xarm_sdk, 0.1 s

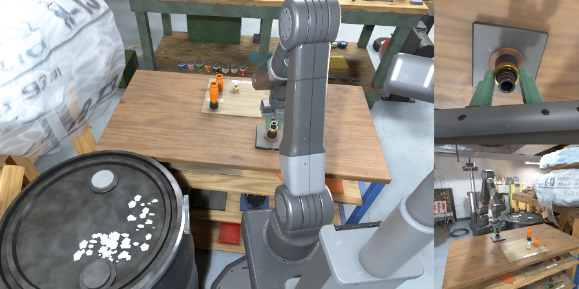R 477 -38 919, 0 0 -100, 0 -100 0, 34. Base. Camera -325 259 1725, 67 -7 -74, -10 -99 0
arm.set_servo_cartesian([476.8, -37.6, 919.1, 179.9, -0.1, 0.1])
arm.set_gripper_position(261)
base.move(0.0, 0.0, 0.0)

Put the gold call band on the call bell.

arm.set_servo_cartesian([476.6, -37.8, 918.5, 179.9, -0.1, 0.1])
arm.set_gripper_position(385)
base.move(0.1, 0.0, 0.0)
